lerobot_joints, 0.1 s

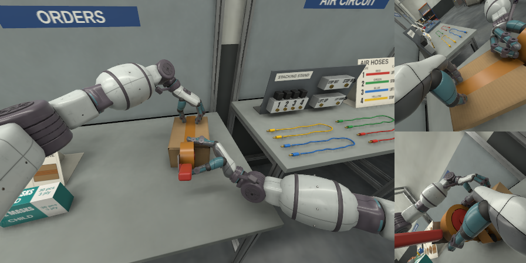R joints 82 52 -84 113 73 28 58, 641 21 143, -3 100 1, 93 2 36, 107, tips 22 -11 153, 28 120 156, 5 113 155. L joints 113 25 -79 64 110 -72 -58, 874 32 145, 0 1 -100, 1 100 1, 41, tips 21 -28 154, 30 -89 155, 6 -89 154. Torso joints 384. Base. Head 0 38. Camera 236 0 567, 79 0 -61, 0 -100 0
{"right_j1.pos": 81.6, "right_j2.pos": 52.4, "right_j3.pos": -84.4, "right_j4.pos": 113.1, "right_j5.pos": 72.7, "right_j6.pos": 27.6, "right_j7.pos": 57.8, "right_grip.pos": 90, "right_thumb_x.pos": 21.9, "right_thumb_y.pos": -10.6, "right_thumb_z.pos": 152.8, "right_index_x.pos": 28.5, "right_index_y.pos": 119.8, "right_index_z.pos": 156.3, "right_middle_x.pos": 5.3, "right_middle_y.pos": 112.8, "right_middle_z.pos": 155.4, "left_j1.pos": 112.9, "left_j2.pos": 25.3, "left_j3.pos": -79.3, "left_j4.pos": 63.6, "left_j5.pos": 110.4, "left_j6.pos": -72.1, "left_j7.pos": -57.6, "left_grip.pos": 34, "left_thumb_x.pos": 21.4, "left_thumb_y.pos": -27.7, "left_thumb_z.pos": 153.7, "left_index_x.pos": 30.0, "left_index_y.pos": -89.1, "left_index_z.pos": 154.7, "left_middle_x.pos": 5.7, "left_middle_y.pos": -89.0, "left_middle_z.pos": 154.2, "t1.pos": 383.6, "forward.pos": 0.0, "left.pos": 0.0, "turn_left.pos": 0.0, "pan.pos": -0.1, "tilt.pos": 38.0}

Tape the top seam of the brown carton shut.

{"right_j1.pos": 81.9, "right_j2.pos": 52.0, "right_j3.pos": -84.6, "right_j4.pos": 112.3, "right_j5.pos": 71.6, "right_j6.pos": 28.4, "right_j7.pos": 58.1, "right_grip.pos": 77, "right_thumb_x.pos": 16.8, "right_thumb_y.pos": 22.7, "right_thumb_z.pos": 156.9, "right_index_x.pos": 28.9, "right_index_y.pos": 110.2, "right_index_z.pos": 157.2, "right_middle_x.pos": 6.9, "right_middle_y.pos": 104.4, "right_middle_z.pos": 154.7, "left_j1.pos": 112.5, "left_j2.pos": 25.0, "left_j3.pos": -79.8, "left_j4.pos": 63.2, "left_j5.pos": 109.9, "left_j6.pos": -71.8, "left_j7.pos": -58.0, "left_grip.pos": 37, "left_thumb_x.pos": 21.4, "left_thumb_y.pos": -26.7, "left_thumb_z.pos": 153.7, "left_index_x.pos": 30.0, "left_index_y.pos": -93.1, "left_index_z.pos": 155.7, "left_middle_x.pos": 5.7, "left_middle_y.pos": -88.7, "left_middle_z.pos": 154.4, "t1.pos": 383.2, "forward.pos": 0.1, "left.pos": 0.0, "turn_left.pos": 0.0, "pan.pos": 0.0, "tilt.pos": 38.0}
